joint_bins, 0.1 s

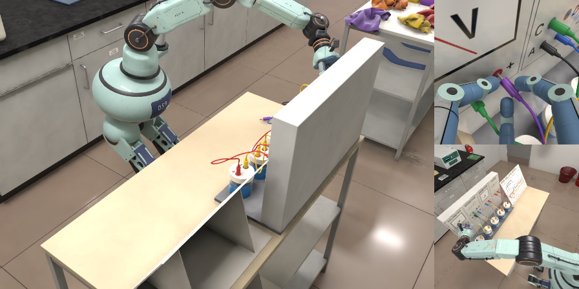R joints -17 43 61 -72 60 -141, 731 21 221, 57 -66 -49, -82 -41 -40, 23, tips 0 -19 147, 17 10 147, -17 11 147. Torso joints 205. Base. Camera 994 -1332 984, -36 70 -61, 88 48 2

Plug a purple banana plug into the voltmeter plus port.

128 125 134 124 125 134 48 128 126 128 128 128 128 127 129 127 128 128 128 128
